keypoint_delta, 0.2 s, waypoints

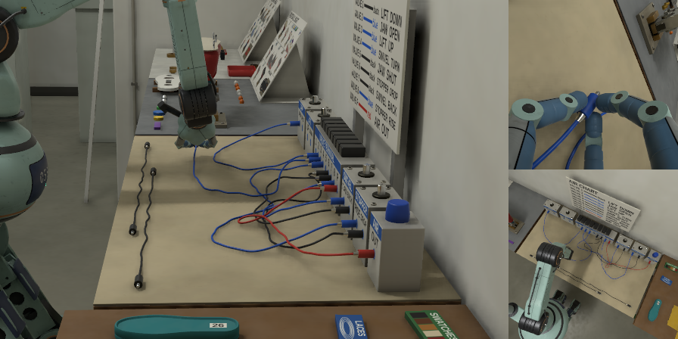R -135 517 2052, -7 56 83, 83 -43 36, 12, tips 0 -15 146, 10 6 145, -13 8 146. Base. Camera 1344, 1 28 96, 100 -2 0

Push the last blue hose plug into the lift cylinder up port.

R509466500521499504511497500t500503499i500500500m503497499 B500500500
